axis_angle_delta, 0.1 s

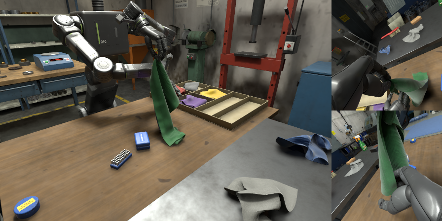R 588 11 953, 86 7 -50, 9 -100 0, 34, tips 15 22 124, 21 71 126, 4 72 125, -13 72 122, -27 73 109. L 546 -63 1131, 17 2 -98, -97 -18 -17, 0, tips 13 -43 122, 18 -58 126, 3 -56 126, -13 -49 122, -27 -51 109. Base. Camera 1156 -634 1272, -64 65 -42, 72 70 -2

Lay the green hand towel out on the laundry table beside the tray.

right position: 0.0 0.0 0.0; gripper: 3.3; thumb: 0.0 0.2 0.0; index: 0.0 -0.2 0.0; middle: 0.0 -0.1 0.0; ring: 0.0 -0.3 0.0; little: 0.0 -0.2 0.0
left position: 0.0 0.0 0.0; thumb: 0.6 -2.4 -1.2; index: 0.1 2.0 -0.8; middle: 0.2 1.0 -0.5; ring: 0.0 0.0 0.0; little: 0.0 0.0 0.0
